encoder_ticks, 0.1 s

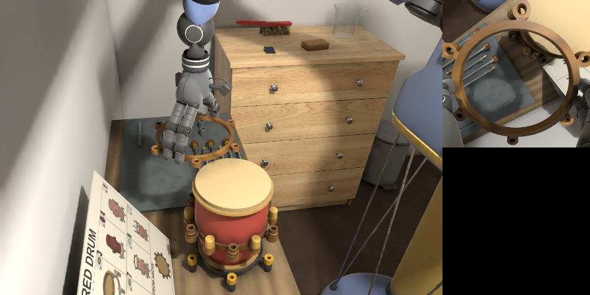R joints 114 37 -116 115 -72 12 114, 698 -179 279, 1 -1 -100, 61 79 0, 152, tips 0 -105 168, 15 104 169, -15 104 169. Torso joints 739. Base. Camera 810 571 782, -19 -79 -58, -98 21 3
3344,2464,726,3355,1227,2179,3339,152,0,-105,168,15,104,169,-15,104,169,739,0,0,2048

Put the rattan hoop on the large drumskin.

3337,2424,746,3376,1236,2180,3414,152,0,-96,173,15,97,173,-15,96,173,738,0,0,2048
